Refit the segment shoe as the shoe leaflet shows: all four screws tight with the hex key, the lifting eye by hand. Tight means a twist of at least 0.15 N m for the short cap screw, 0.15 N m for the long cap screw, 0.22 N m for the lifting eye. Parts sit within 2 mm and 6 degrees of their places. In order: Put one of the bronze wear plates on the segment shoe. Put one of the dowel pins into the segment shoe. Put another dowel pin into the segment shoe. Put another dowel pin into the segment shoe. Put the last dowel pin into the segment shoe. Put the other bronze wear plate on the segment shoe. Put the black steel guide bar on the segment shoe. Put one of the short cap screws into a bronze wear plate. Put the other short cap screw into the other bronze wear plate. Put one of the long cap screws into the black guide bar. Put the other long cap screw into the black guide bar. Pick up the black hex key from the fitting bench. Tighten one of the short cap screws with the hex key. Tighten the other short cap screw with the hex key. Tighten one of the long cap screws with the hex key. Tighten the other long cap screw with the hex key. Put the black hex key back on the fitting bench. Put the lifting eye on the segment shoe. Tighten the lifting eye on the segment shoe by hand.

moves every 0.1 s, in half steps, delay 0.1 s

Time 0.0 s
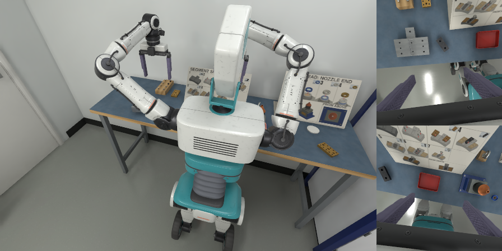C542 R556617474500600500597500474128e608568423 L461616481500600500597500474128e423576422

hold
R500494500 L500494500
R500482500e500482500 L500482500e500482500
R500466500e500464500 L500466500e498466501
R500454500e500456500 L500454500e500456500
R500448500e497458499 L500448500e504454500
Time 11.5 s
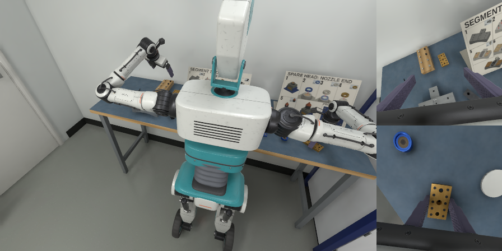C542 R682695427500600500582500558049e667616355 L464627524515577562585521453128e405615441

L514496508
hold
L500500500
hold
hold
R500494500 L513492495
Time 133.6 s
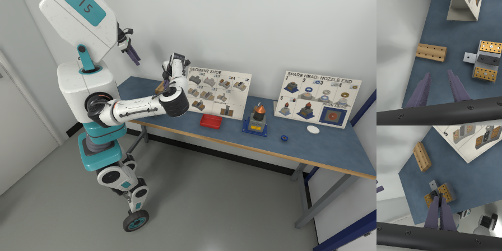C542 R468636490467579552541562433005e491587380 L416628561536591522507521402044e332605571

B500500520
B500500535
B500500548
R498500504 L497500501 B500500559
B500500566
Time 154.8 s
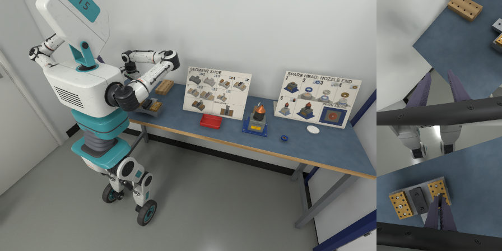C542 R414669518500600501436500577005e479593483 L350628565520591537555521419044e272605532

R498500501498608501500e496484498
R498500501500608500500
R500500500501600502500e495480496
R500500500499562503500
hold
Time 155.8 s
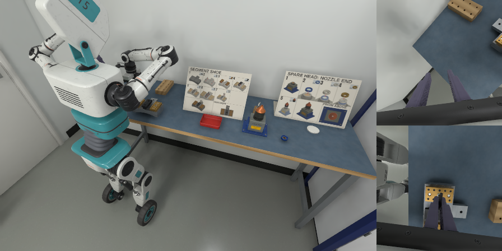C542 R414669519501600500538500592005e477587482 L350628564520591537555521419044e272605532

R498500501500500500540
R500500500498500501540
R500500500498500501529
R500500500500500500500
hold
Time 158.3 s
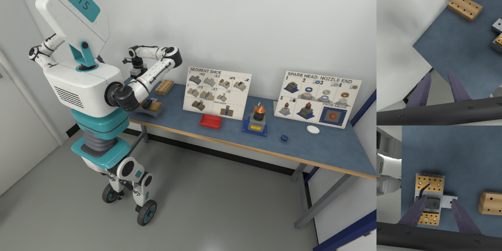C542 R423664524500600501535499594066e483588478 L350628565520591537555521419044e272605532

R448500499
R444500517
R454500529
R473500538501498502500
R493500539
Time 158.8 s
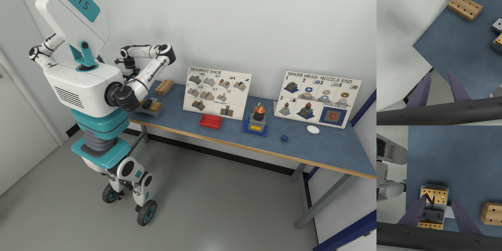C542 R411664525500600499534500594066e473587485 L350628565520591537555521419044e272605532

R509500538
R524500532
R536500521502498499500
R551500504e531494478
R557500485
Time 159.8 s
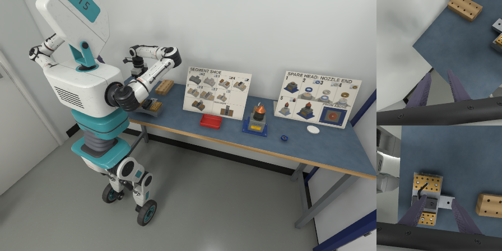C542 R424664526500600501532500595066e482588479 L350628565520591537555521419044e272605532

R464500479
R449500496498498501500e465492524
R441500514e454496532
R452500528e455502531
R470500538500498500500e465506524
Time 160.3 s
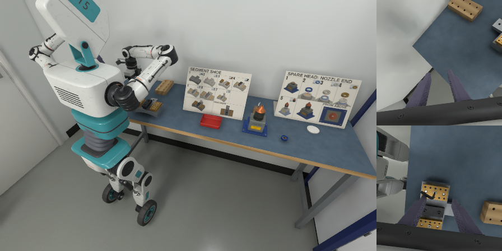C542 R413664523500600500531500595066e476586483 L351628564520591537555521419044e272605532

R491500540e479506515
R509500538
R523500530
R535500522501498502500
R551500507
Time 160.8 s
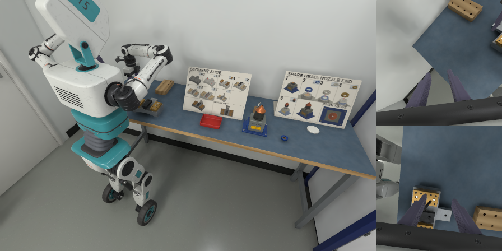C542 R412664533500600500530500596066e470588487 L350628564520591537555521419044e272605532

R560500488
R547500473502498499500
R528500464e531486471
R507500461e518486480
R493500461
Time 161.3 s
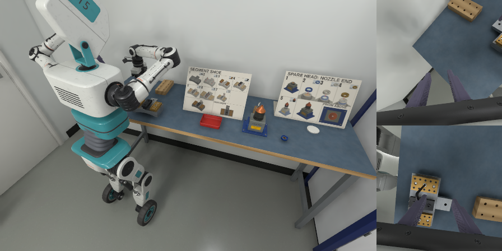C542 R424664529500600501528499596066e481588480 L351628564520591537555521419044e272605532

R476500468498498501500
R465500478
R455500495
R453500513499498498500
R460500520
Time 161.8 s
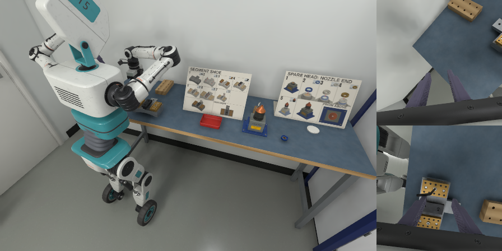C542 R417664522500600500527500596066e479587481 L350628564520591537555521419044e272605532

R473498521
R487500513501498502500
R498502501500498500500
R508510473498500494500e501488494
R515520451498500489500
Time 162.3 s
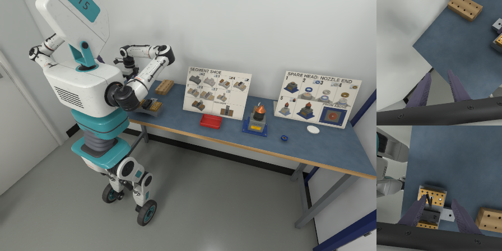C542 R411664526500600500525500597066e473588485 L350628564520591537555521419044e272605532

R511526463499500491500
R505526487
R502518499
hold
hold
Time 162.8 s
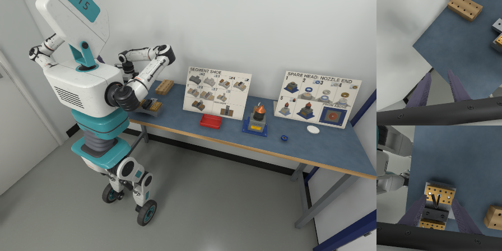C542 R413670519506600499525500597066e474587485 L350628565520591537555521419044e272605532

hold
R500500500500500500460
R500500500500500500460
R500500500500500500460
hold
R500500500500500500460
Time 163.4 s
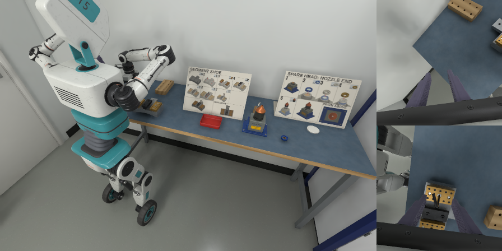C542 R413670519506600499525500597060e474587485 L350628564520591537555521419044e272605532

R500500500500500500461
hold
hold
hold
R502500499502512506500
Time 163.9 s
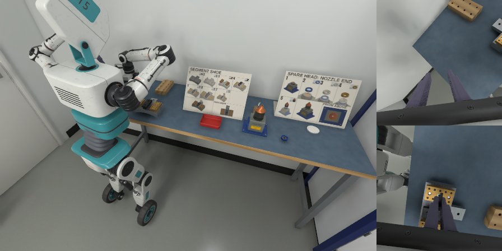C542 R413670519506600499526500597005e474587485 L350628564520591537555521419044e272605532

R504500499503528512500
R504500499504552509500
R500500500502578503500e503486493
R498500501500590500500
R498500501500592500500e491478497
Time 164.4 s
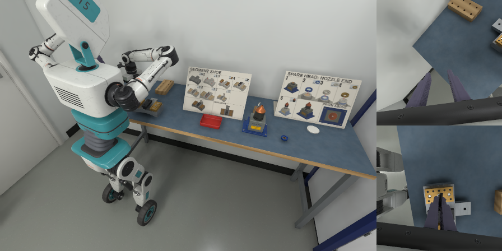C542 R414670519500600500561500580005e478587482 L351628564520591537555521419044e272605532

R500500500500592500500
R500500500501592502500
R500500500501592502500e494478495
R501500502498590501500
R500500500498562501500
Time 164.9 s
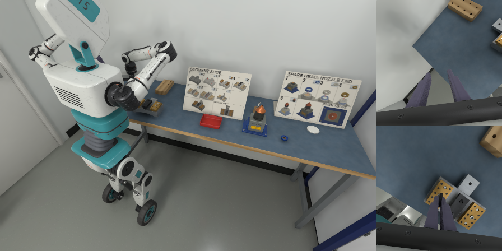C542 R414670519500600501600500505005e475581481 L351628564520591537555521419044e272605532

R500500500500526500500
hold
hold
R500500500499482503500
R500496500499466503500
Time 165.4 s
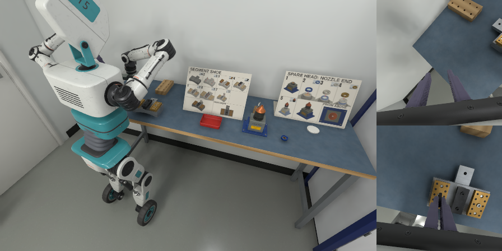C542 R414670519501600501598499478005e474579481 L350628564520591537555521419044e272605532

R500484500500474500500e502496496
R503470498500488500500e500484490
R525458490500486500500e521482474
R552456481500478500500e544488458
R577468474500474500500e560498446
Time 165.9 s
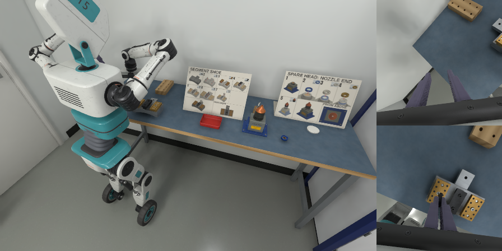C542 R416664518500600500600500499005e477578478 L350628565521591537555521419044e272605532

R591486469499474498500e566508438
R594500467499472498500e564516434
R591510469499472498500e558520436
R571522476499474498500
R546528483499468498500
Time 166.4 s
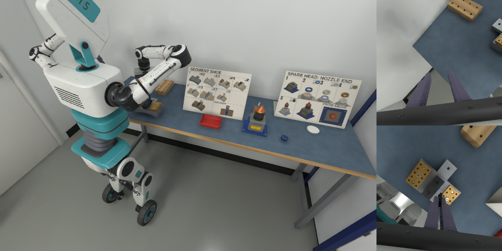C542 R440661510499600501597500525005e495581460 L350628564521591537555521419044e272605532

R523520491499438498500
R506506498499408498500
R501500502500394500500e502512503
R500500500500400500500
R498498501502438499500
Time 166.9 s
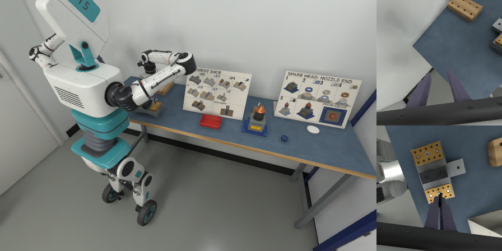C542 R446665508500600500561500579005e500587457 L350628564520591537555521419044e272605532

hold
R500500500500496500500
hold
hold
R500510500
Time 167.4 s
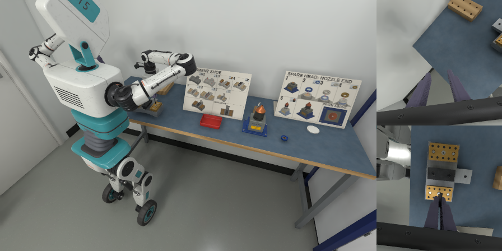C542 R446664508500600500536500593005e500588457 L350628564520591537555521419044e273605532

R499520498
R499520498
R500514500
R500508500
hold
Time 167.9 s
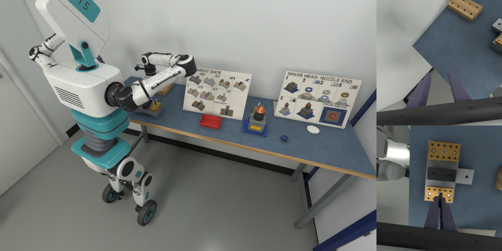C542 R446668508500600500536500593005e501589457 L350628564520591537555521419044e273605532

hold
R501506502
R501504502
hold
R498502501
hold
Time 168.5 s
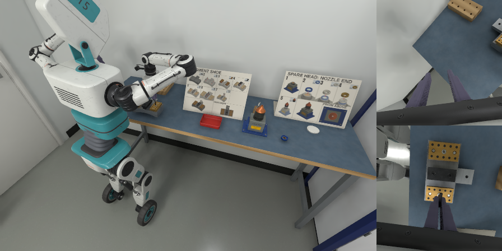C542 R446668508500600500536500593005e501590457 L350628564520591537555521419044e272605532

R499504498
hold
R502502499
hold
R503504501
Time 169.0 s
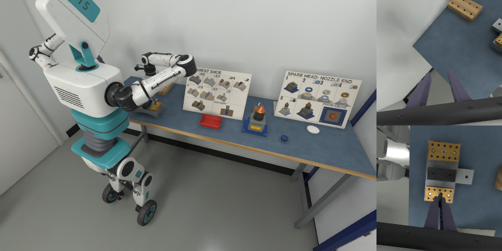C542 R446668508500600501536499593005e501589457 L350628564520591537555521419044e273605532

R502504503
R501502504
R499502503
R496500501500498500500
R497500499501484502500
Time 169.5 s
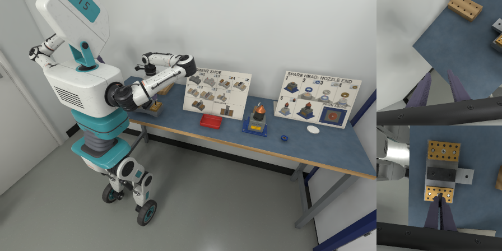C542 R446668508500600500537500593005e500590458 L350628565520591537555521419044e273605532

R499502498501476502500
R499502498501512502500e501496497
R500502500500546500500
R500502500498524501500
R500504500498488501500
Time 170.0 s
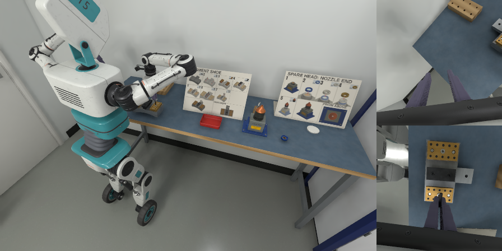C542 R446668508500600500543499590005e500589457 L350628564520591537555521419044e272605532

R500504500501482502500
hold
hold
hold
R500500500500544500500
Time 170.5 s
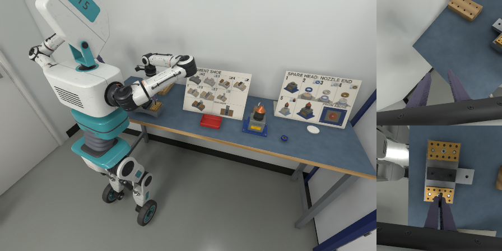C542 R446669508500600500537500593005e501590457 L350628564520591537555521419044e272605532

R500500500500590500500e493484500
R500500500498606501500
R500500500498606501500
R500500500500606500500e493482500
R500500500500606500500
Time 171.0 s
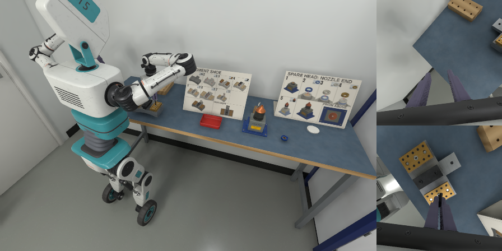C542 R446669508500600500590500544005e500588457 L350628565520591537555521419044e273605532

R500500500498606501500
R500500500498608501500e493480500
R500500500500608500500
R500500500500606500500
R500500500500606500500e493484497
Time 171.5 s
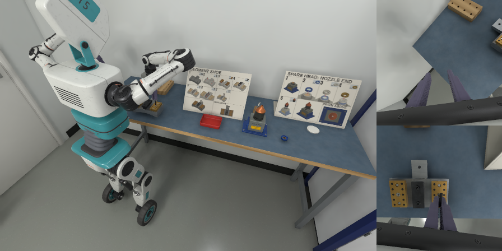C542 R446669508500600500584500446005e498582457 L350628564520591537555521419044e272605532

R500500500500600500500
R500500500500562500500
hold
hold
R500500500500500500500
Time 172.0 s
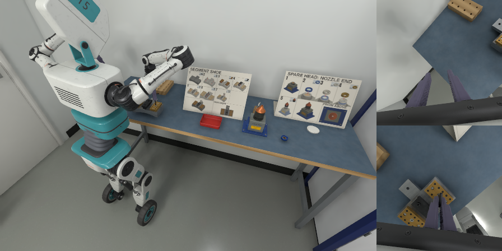C542 R446669508500600500532500405005e497579457 L350628564520591537555521419044e272605532

hold
R500500500500502500540
R500500500500500500540
R500500500500500500540
R500500500500500500540
R500500500500500500540
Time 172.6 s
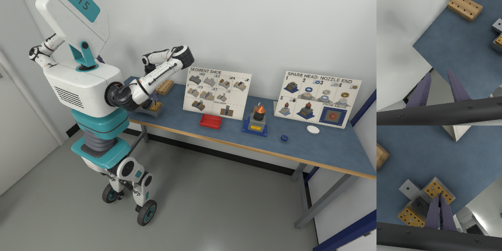C542 R446669508500600500532500405011e497579457 L350628564520591537555521419044e272605532

R500500500500500500540
R500500500500500500522
hold
hold
hold
